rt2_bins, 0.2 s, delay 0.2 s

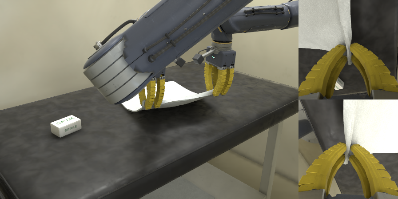R 456 109 76, 3 1 -100, 100 -1 3, 5. L 456 357 77, 3 1 -100, -100 1 -3, 5. Camera -363 757 474, 83 -40 -38, -44 -90 0

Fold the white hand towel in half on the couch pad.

0 95 128 137 128 129 128 240 96 127 137 128 129 128 243
